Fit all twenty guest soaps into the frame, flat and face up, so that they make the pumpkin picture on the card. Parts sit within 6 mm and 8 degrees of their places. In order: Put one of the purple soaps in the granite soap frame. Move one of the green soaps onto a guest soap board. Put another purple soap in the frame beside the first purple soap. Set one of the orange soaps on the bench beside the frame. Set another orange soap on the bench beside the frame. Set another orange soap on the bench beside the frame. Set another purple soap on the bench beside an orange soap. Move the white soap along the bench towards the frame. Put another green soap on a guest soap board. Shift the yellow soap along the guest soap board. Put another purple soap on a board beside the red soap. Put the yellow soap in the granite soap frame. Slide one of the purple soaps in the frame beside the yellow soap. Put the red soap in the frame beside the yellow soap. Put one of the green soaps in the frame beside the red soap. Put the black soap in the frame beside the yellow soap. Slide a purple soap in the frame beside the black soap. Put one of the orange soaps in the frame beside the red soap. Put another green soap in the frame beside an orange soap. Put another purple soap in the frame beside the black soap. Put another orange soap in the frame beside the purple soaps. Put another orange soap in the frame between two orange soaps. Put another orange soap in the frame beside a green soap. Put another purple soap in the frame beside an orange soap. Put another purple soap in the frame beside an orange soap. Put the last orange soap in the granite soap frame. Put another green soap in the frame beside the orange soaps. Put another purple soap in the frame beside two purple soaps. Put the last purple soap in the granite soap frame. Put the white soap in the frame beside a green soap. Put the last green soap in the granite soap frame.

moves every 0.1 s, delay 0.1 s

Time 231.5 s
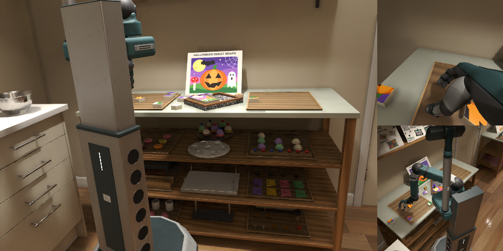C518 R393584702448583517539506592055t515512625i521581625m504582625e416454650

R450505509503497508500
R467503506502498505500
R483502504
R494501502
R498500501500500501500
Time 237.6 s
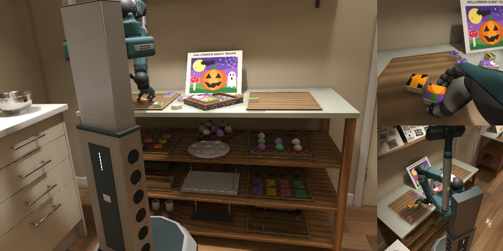C518 R431594677450575544570505571055t515511624i521581626m504581626e439470655

R500494500m500502499
R500488499m500501499
R501481499
R504477498500501500500t500501500
R513484492499503500500t500505500i500498500m500499500
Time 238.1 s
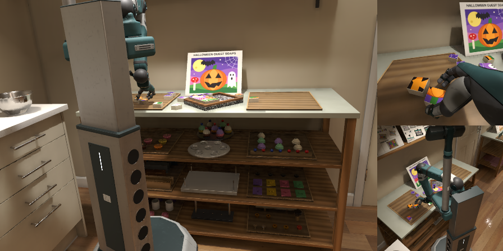C518 R431588676450575544570505571060t515510624i521584626m504585625e440465655

R521494487499505499500t500502500m500497501
R520499488499505499500t500504500i500498500m500498500
R514500492t500499500m500498500
R506500496500502500500
Rt500499500
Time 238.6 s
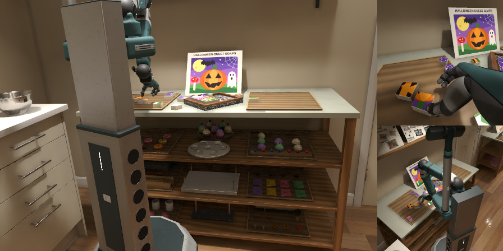C518 R439584671454576546575506566054t515513624i521582626m504582625e446461654

R501501500
hold
R500500500
hold
R497500502500499500500
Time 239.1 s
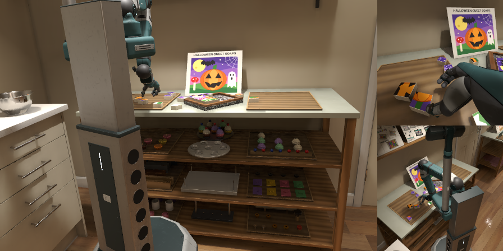C518 R440584671454576546575506565055t515512624i521582626m504582625e447461654

R491500505500497500500
R485504509500495500500
R479509512499493499500
R481515510499494499500
R490520506
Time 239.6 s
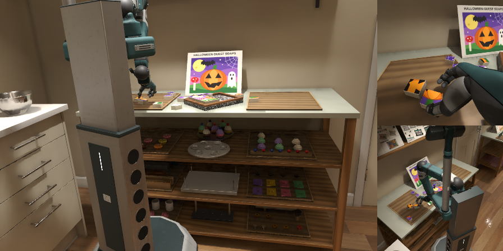C518 R432587675451577542570506571055t515512624i521582626m504582625e442462654

R498518502t500505500i500495500m500495500
R500509500
R500503500500500500500t500505500i500495500m500495500
Rt500504500i500494500m500495500
Rt500504500i500494500m500495500
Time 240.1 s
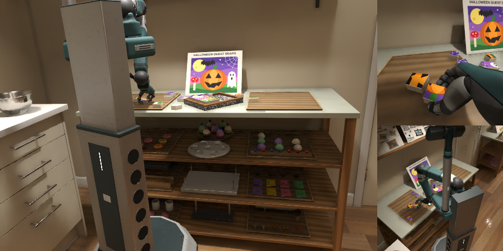C518 R431593676451577541569506572045t515517624i521576626m504576625e439468655

Rt500504500i500494500m500495500
Rt500501500i500499500m499500500
Rt500505499i500497499m500500499
Rt500509499i500495499m500499500
Rt500508499m500498500
Rt501508499i500494499m500496500
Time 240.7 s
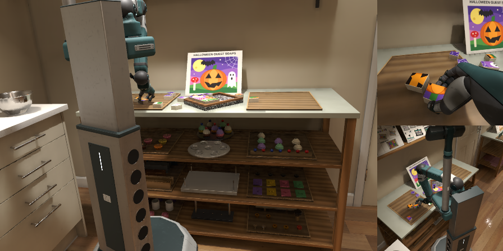C518 R431593676451577541569506572040t515519624i521572626m504574625e440468655

R500497500m500496499
R500492499
R502489499
R504488500500501500500
R515491498500505500500
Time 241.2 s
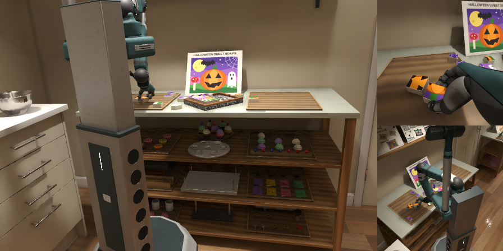C518 R431590676451577541569506572039t515519624i521572626m504573625e440465655

R533495497500509500500
R547499494500513500500
R553501493500515500500
R546502494500513500500
R529503496500508500500
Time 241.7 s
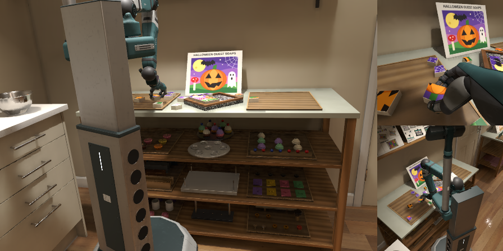C518 R452588674460577550582506557039t515519624i521572626m504573625e455464653

R515502497500504500500
hold
hold
hold
hold
R501501500
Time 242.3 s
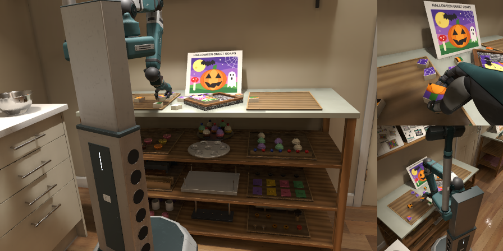C518 R458589673463577552585506552039t515519624i521572626m504573625e461464651

R501504500
R500508500
R500510500t500506499i500496499m500498499
R500508499t500502500i500499500m500499500
R500504499t500499500i500501500m500501500
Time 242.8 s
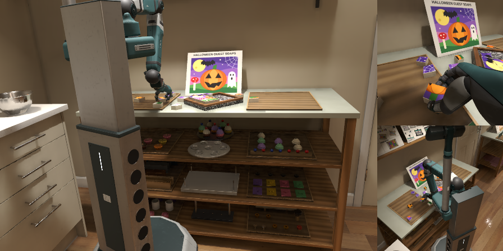C518 R458592673463577552585506552039t515519624i521572625m504573625e461468652

Rt500497500i500503500m500503500
Rt500495500i500505500m500505500
Rt500491500i500511500m500510500
Rt500494500i500509500m500508500
Ri500505500
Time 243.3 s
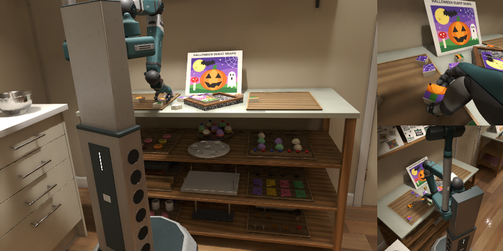C518 R458593673463577552585506552055t515511625i521581626m504581625e461469652

R501497500m500501500
R501491500
R500485500
R499480499500499499500
R498481500499494494500t500498500i500503500m500502500
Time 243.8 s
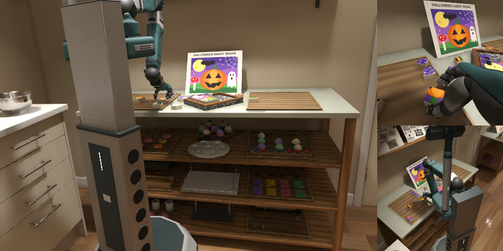C518 R458589673463577552585506552059t515509624i521584626m504584625e461465651

R498489501496487486500
R498496502494479478500m500502500
R496498503492472470500
R495498503491467466500
R494498503491465464500
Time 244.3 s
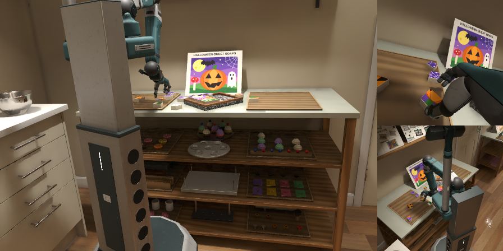C518 R458585673481593532559485580063t515508625i522586626m504586625e460456650

R494499502492464464500
R493500501492464464500
R493501500493464464500
R494501499494463463500
R495502499494465465500
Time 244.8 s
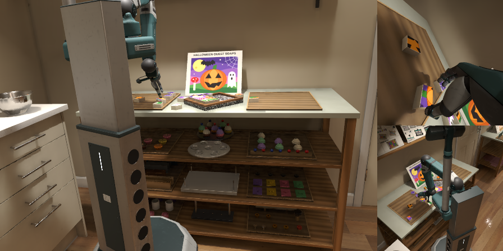C518 R457585673526595520490482598063t515508625i522586626m504586625e453452650

R495502499495469469500
R496501499497476476500
R498501499498486486500
R499501499499494494500
R500500499500498498500
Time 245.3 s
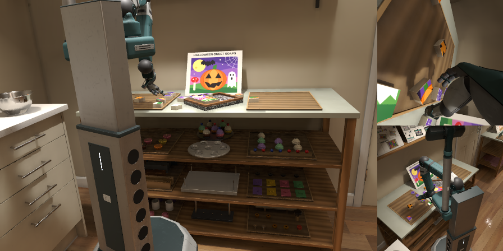C518 R456585673557575534440509580063t515508625i522586626m504586625e448453652

hold
R500500500500500500500
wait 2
R501500499501500499500
R501503499501499499500
R501510499501499498500
R501515500502499498500
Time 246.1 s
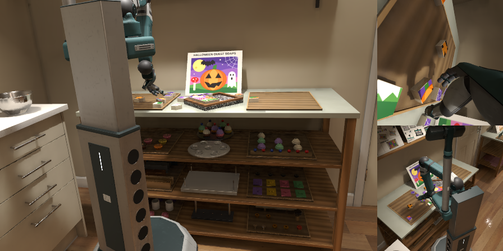C518 R456585673558573536439510579063t515508625i522586626m504586625e448455652

R501520500
R500518500t500505500i500496500m500495500
R500511500
R499505500i500496500m500495500
Rt500504500i500495500m500495500
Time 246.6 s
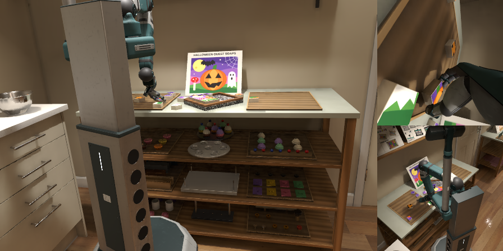C518 R456594673559572537438510578057t515511625i521583626m504582625e448465654

R500500500t500504500i500495500m500495500
Rt500504500i500495500m500495500
Rt500500499i500499500m500499500
Rt500505499i500498499
Rt500509499i500496499m500498499
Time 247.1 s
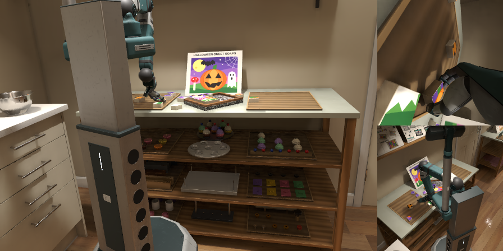C518 R456594673559572537438509578050t515513624i521579626m504578626e448465654

hold
Ri500494500m500496499
R500497500
R500492499
R499489499
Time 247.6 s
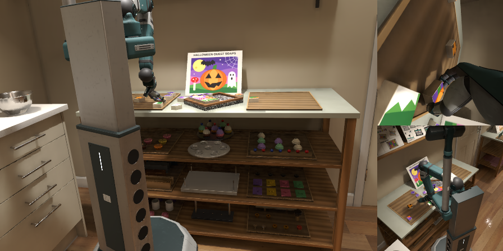C518 R456594673559572537438510578049t515514624i522579625m504578625e448465654

R497489498500499500500
R488491492500497500500
R474495482500493500500
R462499474500489500500
R456502470500487500500
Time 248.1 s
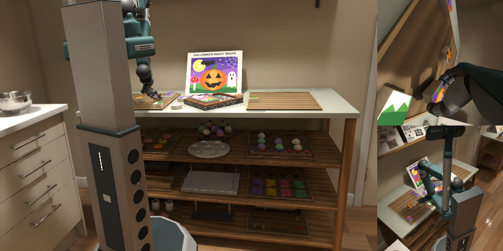C518 R450589669556572540434509575049t515514624i522578626m504578625e443461654

R462503474500488500500
R475503483500492500500
R487502491500495500500
hold
R498500499
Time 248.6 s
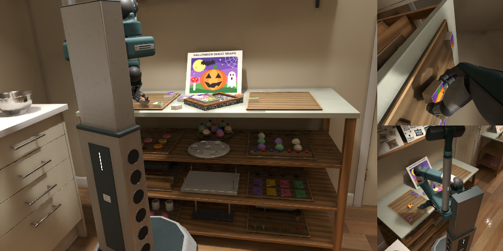C518 R434590658548572550422510562049t515514624i522578626m504578625e428466654

hold
hold
hold
R501501500
R501503500500501501500
R500506500500502502500
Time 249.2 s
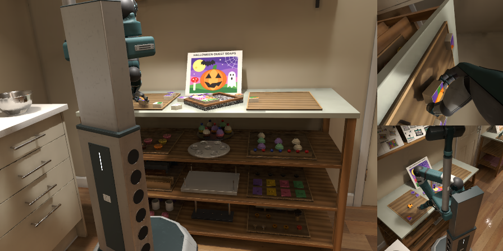C518 R433590658548572550422510561049t515514624i522578626m504578625e428467654

R500509500500502503500t500506500i499496500m500498500
R500507500t500502500i500499500m500499500
R500504500t500499500i500501500m500501500
R500501500500500500500t500497500i500503500m500503500
Rt500495500i500505500m500505500
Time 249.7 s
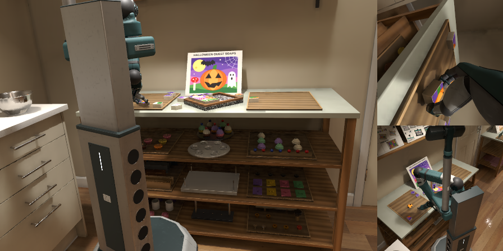C518 R433594658547573549423507563050t515513624i521579626m504578625e428470655

Rt500491500i500509500m500509500
Rt500494500
Ri500504500
R500497500
R501492500
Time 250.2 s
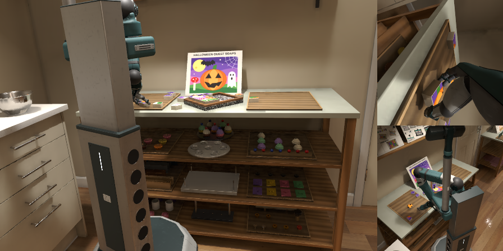C518 R433594658547573549423507563068t515505624i521588626m504588625e428470655

R501484501
R500477501t500502500i500501500m500499500
R499480500499500500500t500503500
R499490499497500500500t500507500i500498500m500498500
R499497500497500500500t500502500i499500500m500499500
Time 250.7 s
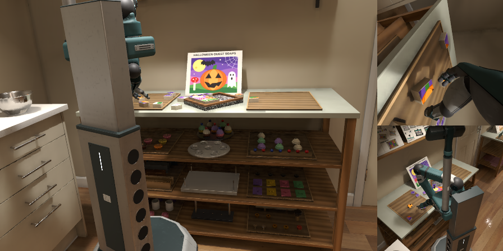C518 R433586659547573549423508563067t515506624i521589626m504588625e428461654

R500499500498500500500t500505500i500497500m500497500
Rt500498500m501500500
hold
Rm500501500
hold
Rt500499500
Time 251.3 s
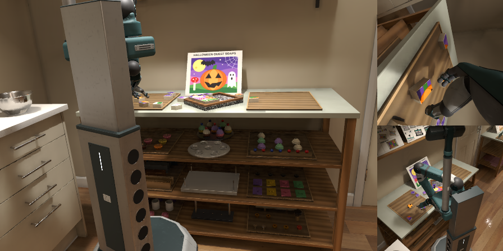C518 R433584658547575546423510563063t515508624i521586626m504586625e428458653

R500501500
hold
R500505499
R501511499499501500500
R501517500
R500520500500500500500t500501500m500499500
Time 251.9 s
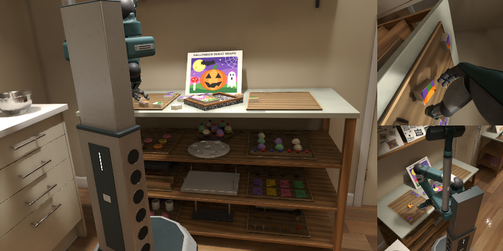C518 R433588658547576545423510564063t515508624i521586626m504586625e428461654

R499516500t500505500i500497500m500495500
R499509500
Rt500505500i500497500m500495500
Rt500504500i500496500m500495500
R500500499t500504500i500496500m500495500
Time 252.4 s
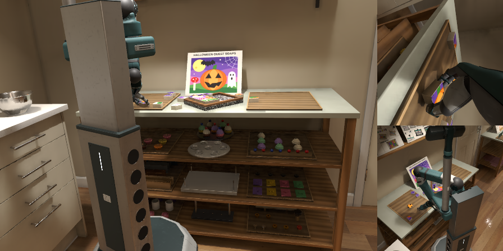C518 R433594658547575545423510563054t515513624i521583626m504581625e428468655

Rt500504500i500496500m500495500
Rt500499500i500495500m500500499
Rt500502500i500498500m500499500
Rt500507499i500497499m500498499
Rt501510499i500496499m500497499
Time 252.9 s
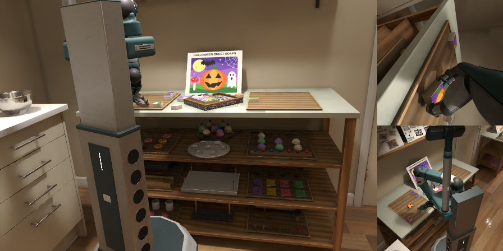C518 R433594658547576545423510563051t515513625i521579626m504578625e428468655

hold
Ri500495499m500496499
Rm500496500
hold
hold
R500495500
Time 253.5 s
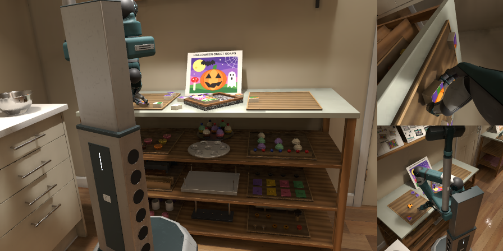C518 R433594658547576545423510563049t515514624i522579625m504578625e428468655

R501490501
R502488502500501500500
R506489503500502500500
R519493509500506500500
R532498515500511500500
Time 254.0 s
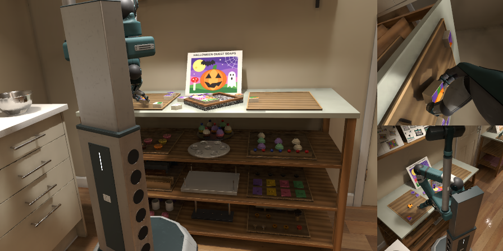C518 R435589659548576544425510565049t516514624i522579625m504578625e429463654

R541501520500513500500
R542502519500513500500
R531501514500509500500
R518500508500505500500
R508500503
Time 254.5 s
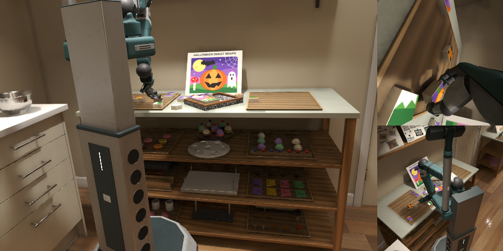C518 R454590667556576534439510579049t516514624i522579625m504578625e446459653

hold
hold
hold
R500501500
R500503500
R500507500500499499500
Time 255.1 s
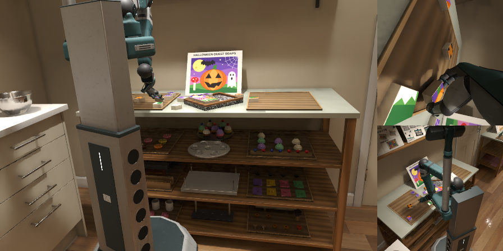C518 R455590668556576533440510579049t516514624i522579625m504578625e448459653

R500509499500498498500t499506499i500497500m500497499
R500508499t500502500i500499500m500499500
R500504500t500499500i500501500m500501500
R500502500t500497500i500503500m500503500
Rt500495500i500505500m500505500
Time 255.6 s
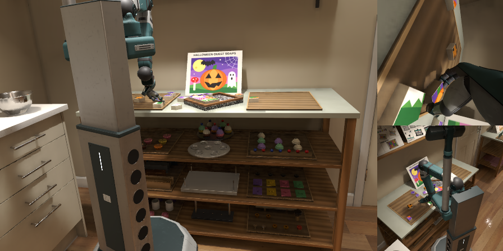C518 R455594668557575534439511578051t515513624i522580625m504579626e448463654

Rt500491500i500509500m500510500
Rt500494500i500506500m500508500
Rt500497500
R500498500
R500493499
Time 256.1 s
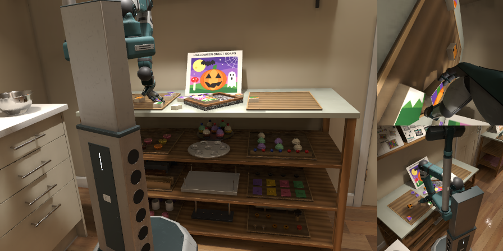C518 R455594668557575534439511578068t515505624i522588625m504588626e448464654

R500487499
R500479500
R500478501499501501500t500503500i499498500m500499500
R500487501498503503500t500507500i499495500m500498499
R500495501498504504500t500502500i500498500m500499500
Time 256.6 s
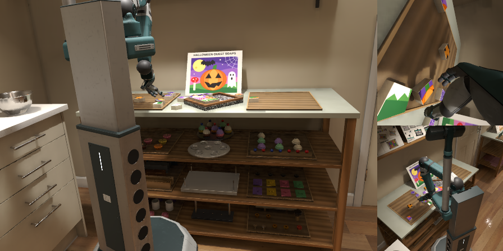C518 R455585668557576533440511579066t515507624i521587625m504588625e447455652

R500499501499503503500m500499500
Ri500502500
R500500500499501501500
Rt500499500
R501499500500500500500
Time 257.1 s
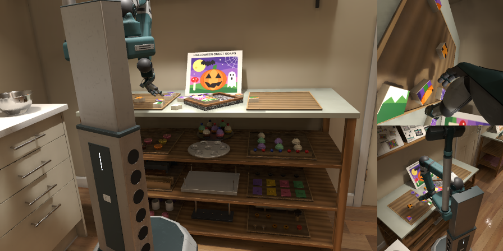C518 R454585668554579529442510581063t515508624i521586625m504587625e447452651

hold
R500500500
hold
R500501499501499499500
R501504499502498497500
R501509499503497497500
R500515498503497497500
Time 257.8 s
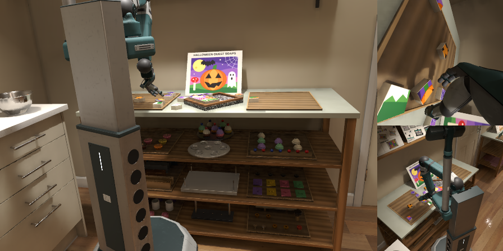C518 R455585668556577531441510580064t515508624i521586625m504587625e448453652

R500520499
R500519500t500505500i500494500m500495500
R500512500
Rt500505500i500494500m500495500
R500501500t500504500i500495500m500495500
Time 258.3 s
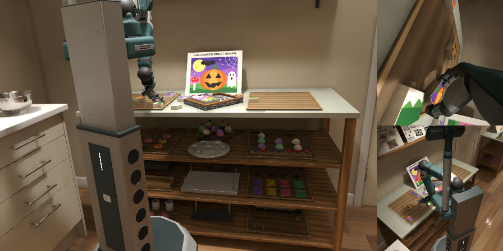C518 R455594667557575534440510579057t515511624i521582625m504583625e448464654

Rt500504500i500495500m500495500
Rt500499500i500501500m500495500
Ri500501500m500495500
Rt500502500i500498500m500499500
Rt500508500i500495500
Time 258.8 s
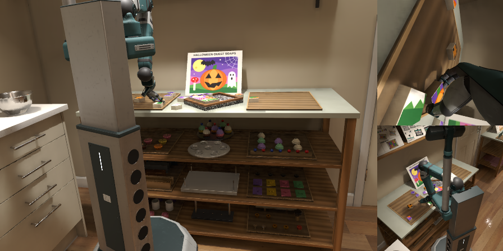C518 R455594667557575534440510579052t515511624i521580625m504577626e448465654

Rt500511499i500494499m500500499
Rt500509499m500498499
R500498500t501509499i500494499m500496499
R500493499i500494500
R499489499
R497488498500499500500
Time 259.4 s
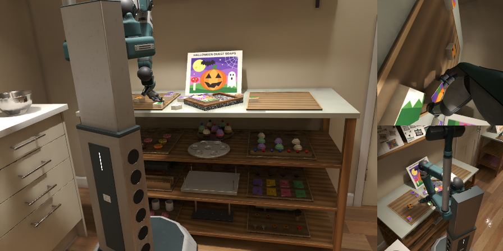C518 R455593667557575534440510579049t515514624i521578625m504577625e448463654

R488490497500496500500
R472495494500491500500
R458499491500487500500
R450501489500485500500
R453502490500486500500
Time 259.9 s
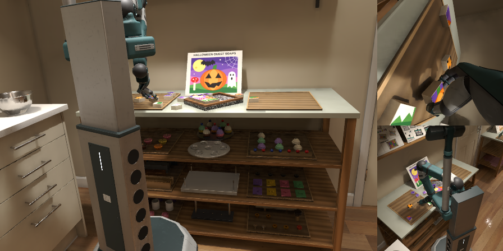C518 R446589666554575539433510573049t515514624i521578626m504577625e438460654

R468502492500490500500
R483502495500495500500
R493501498
hold
R499499500500500500500
